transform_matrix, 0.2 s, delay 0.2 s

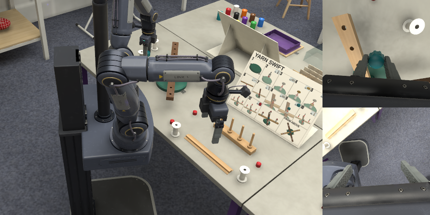R 288 -397 414, 0 0 -100, 0 -100 0, 110. L 229 453 141, 0 0 -100, 54 84 0, 36. Base. Camera -88 -1224 1260, 18 73 -66, 98 -18 7
right matrix: 1.000 0.000 -0.002 0.288 0.000 -1.000 0.000 -0.397 -0.002 0.000 -1.000 0.414; gripper: 0.110
left matrix: -0.845 0.535 -0.004 0.229 0.535 0.845 -0.001 0.453 0.003 -0.003 -1.000 0.141; gripper: 0.036
base: 0.000 0.000 0.000

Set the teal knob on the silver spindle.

left matrix: -0.972 0.236 0.000 0.265 0.236 0.972 0.000 0.429 0.000 0.000 -1.000 0.153; gripper: 0.026
